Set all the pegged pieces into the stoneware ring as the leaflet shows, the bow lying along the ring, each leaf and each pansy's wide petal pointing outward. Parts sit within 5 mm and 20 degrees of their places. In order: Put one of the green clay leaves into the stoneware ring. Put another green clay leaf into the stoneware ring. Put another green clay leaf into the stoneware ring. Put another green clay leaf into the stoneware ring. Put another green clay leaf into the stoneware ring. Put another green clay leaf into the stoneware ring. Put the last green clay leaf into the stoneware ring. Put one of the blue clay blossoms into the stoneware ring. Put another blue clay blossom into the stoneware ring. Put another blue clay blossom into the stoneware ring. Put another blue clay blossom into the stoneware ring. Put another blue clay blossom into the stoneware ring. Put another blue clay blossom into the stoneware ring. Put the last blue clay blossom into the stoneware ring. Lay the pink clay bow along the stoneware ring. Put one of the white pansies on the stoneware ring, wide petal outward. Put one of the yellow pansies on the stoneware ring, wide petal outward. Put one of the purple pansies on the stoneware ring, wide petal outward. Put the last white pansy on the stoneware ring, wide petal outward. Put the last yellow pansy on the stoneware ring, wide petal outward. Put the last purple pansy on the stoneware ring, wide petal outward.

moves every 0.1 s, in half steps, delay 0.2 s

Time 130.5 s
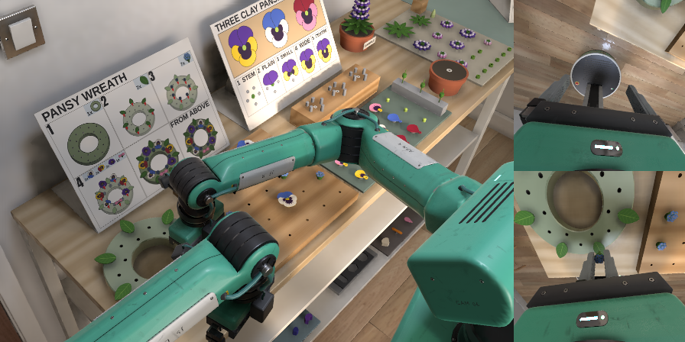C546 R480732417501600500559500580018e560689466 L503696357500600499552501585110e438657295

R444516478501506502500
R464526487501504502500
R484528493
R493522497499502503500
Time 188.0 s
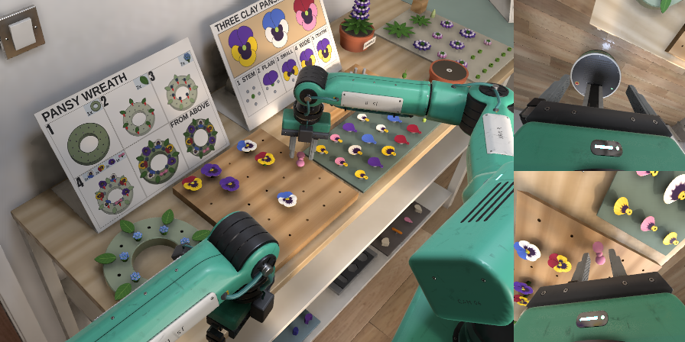C546 R540739499500600500600500492036e629676473 L504696357500600499552501585110e438657294

R501514497
R501512497
R501506497501500502464
R501502497
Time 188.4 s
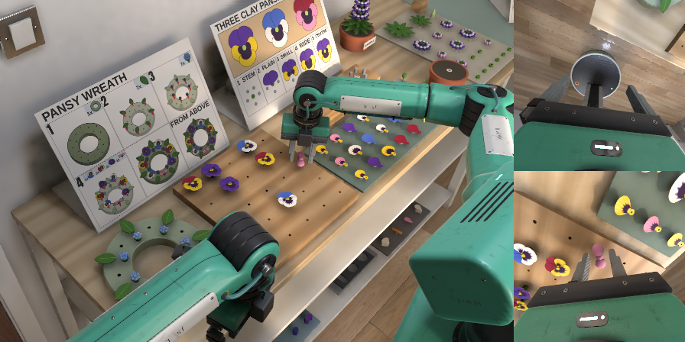C546 R540742499500600500600500491036e628677473 L504696357500600499552501585110e438657294

R502498499500500500500
R501498497
hold
R501498497
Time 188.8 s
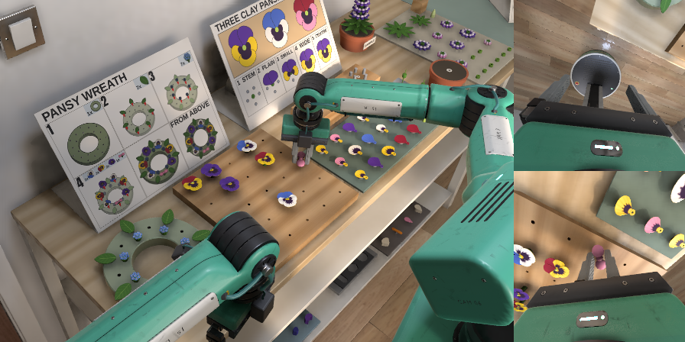C546 R540743499500600500600500491021e628677473 L504696357500600499552501585110e438657294

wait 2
R501486497
R501472497
R502458499
R500450496
R491450485500502500500
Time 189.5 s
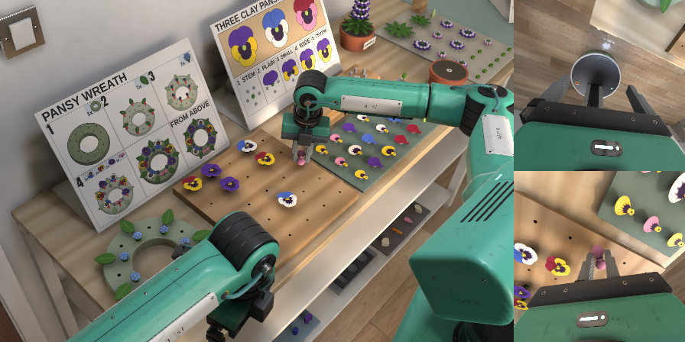C546 R540741499500600500600500491021e629677473 L504696357500600499552501585110e438657294

R481458469500506500500
R463472447500512500500
R448482426500516500500e457510510
R434490407500520500500
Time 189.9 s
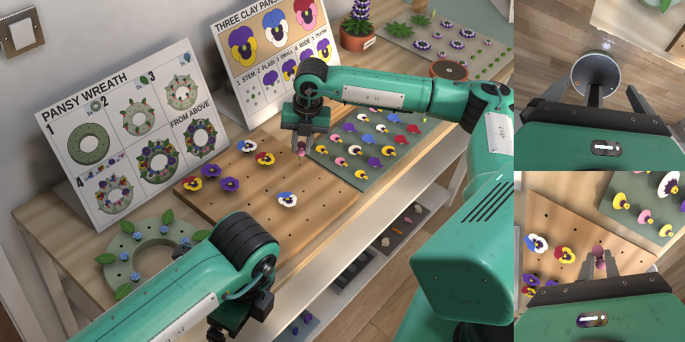C546 R538732497500600500599500489021e628675474 L504696357500600499552501585110e438657294

R426494398500522500500
R423496392500522500500
R426498393500522500500
R425498391500524500500
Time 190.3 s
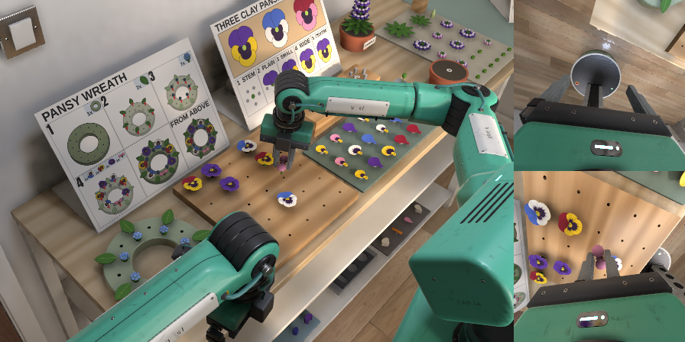C546 R525730479500600500597500475021e617679476 L504696357500600499552501585110e438657294

R426498393498524501500
R424498394498522501500
R423498392500522500500
R422496391500524500500
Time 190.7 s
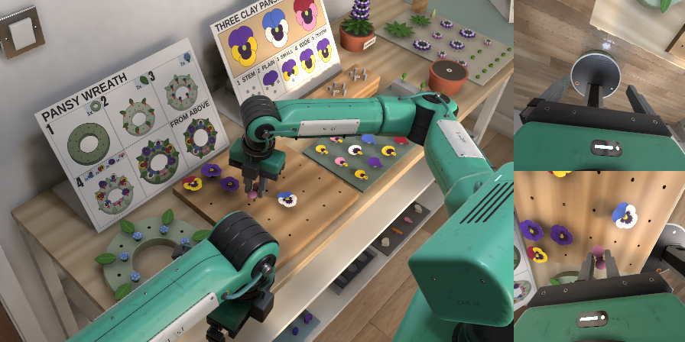C546 R509730457500600500591500459021e599685476 L504696357500600499552501585110e438657294

R423498392500524500500
R426498393500522500500e389514464
R426498393500522500500e392490465
R433500405501520502500e405488464
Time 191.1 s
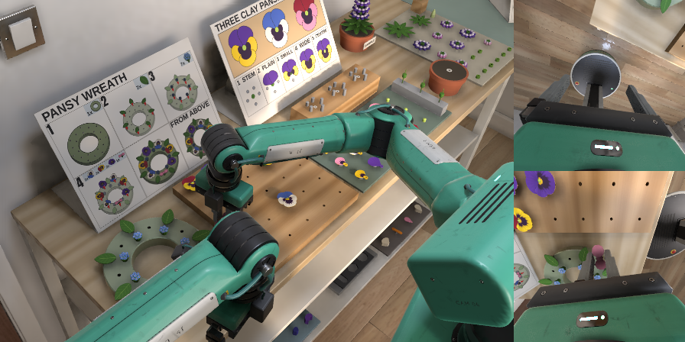C546 R492730435500600500583500444021e576691471 L503696357500600499552501585110e438657295

R444506419499518503500e423502462
R460518442498512501500e448514468
R476524465498508501500
R489528481
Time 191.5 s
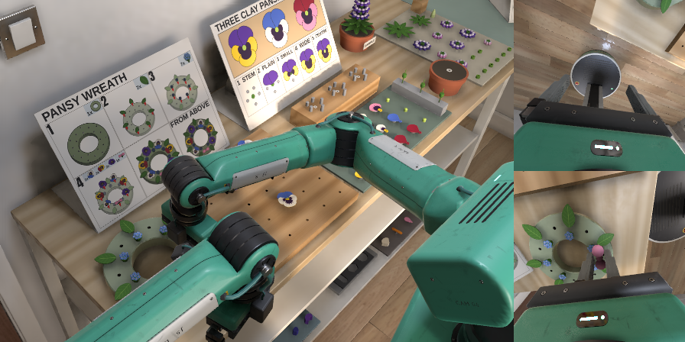C546 R478730415500600500574500432021e555690463 L503696357500600499552501585110e438657295

R497522490501502502500
R500512496
hold
hold
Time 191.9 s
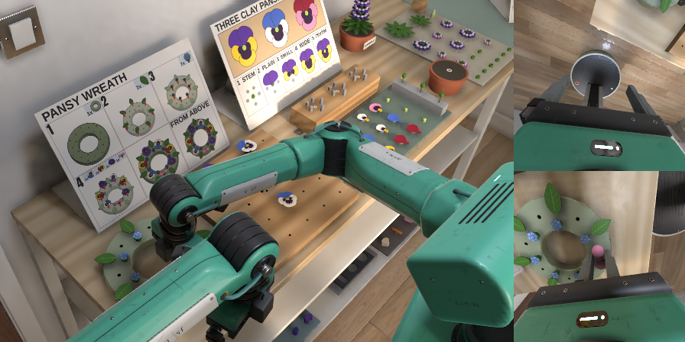C546 R474736410500600500571500430021e551693459 L503696357500600499552501585110e438657295

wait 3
R503500501
R503504501
R502508499
R502510499
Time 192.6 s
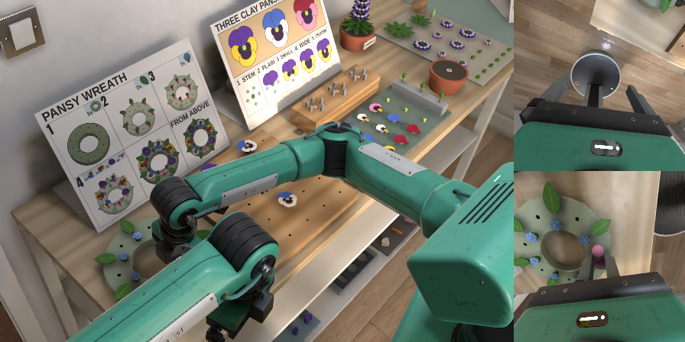C546 R474737410500600500571500429021e552694459 L503696357500600499552501585110e438657295

R502510499
R502510499
R502510499
R502510499
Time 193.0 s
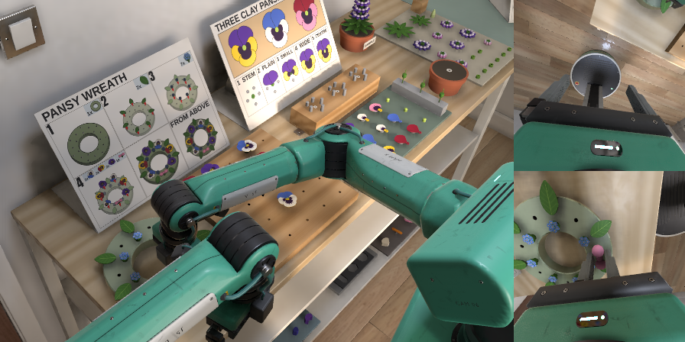C546 R474739410500600500571500430021e552695459 L503696357500600499552501585110e438657295

R502510499
R502510499
R502508499
R502504499
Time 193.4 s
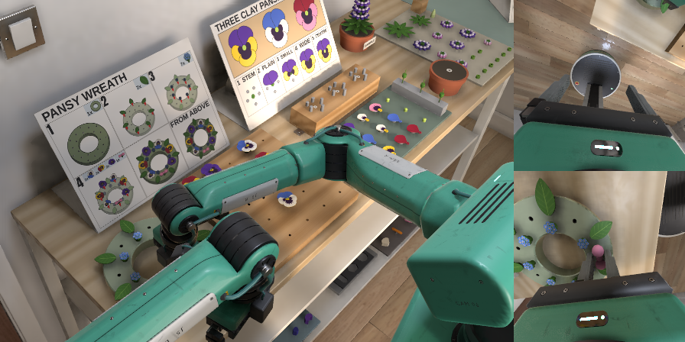C546 R475742410500600500571500429021e552696459 L503696357500600499552501585110e438657295

hold
hold
R502500499500500500515
R502500499500500500511
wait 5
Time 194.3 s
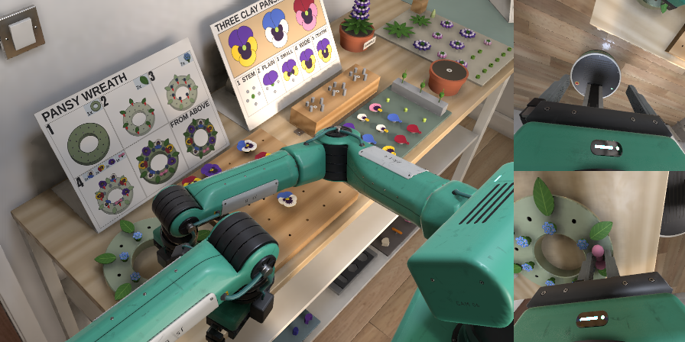C546 R474742410499600500571500429021e553696459 L503696357500600499552501585110e438657295

hold
R502492499
R502476499
R505464501500498500500
R514462512500492500500
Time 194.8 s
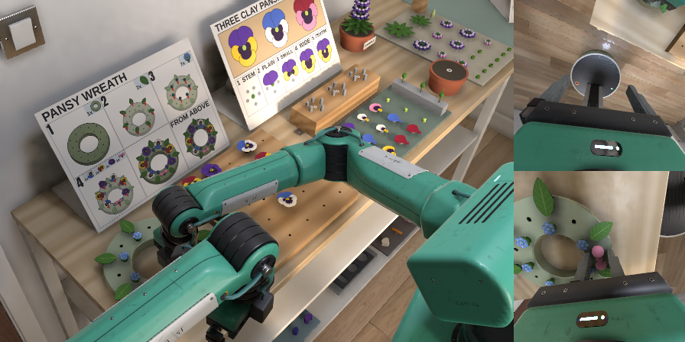C546 R475742410500600500571500429032e553696459 L503696357500600499552501585110e438657295

R530468526500482500525
R550480547500472500500
R566490563500462500500
R579496576500454500500
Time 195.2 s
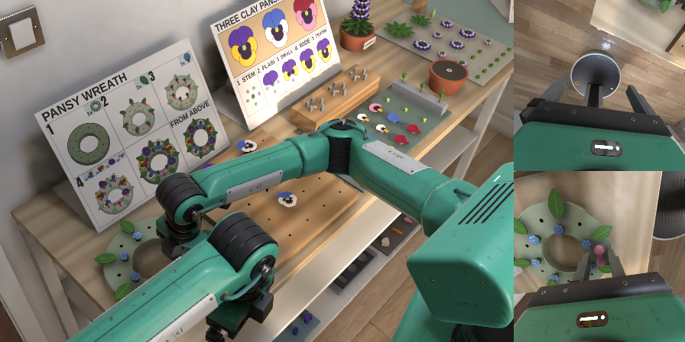C546 R478736413500600500575500434044e555692462 L503696357500600499552501585110e438657295

R586498583502450499500
R588498587502448499500
R590498586499448498500
R589498584499448498500
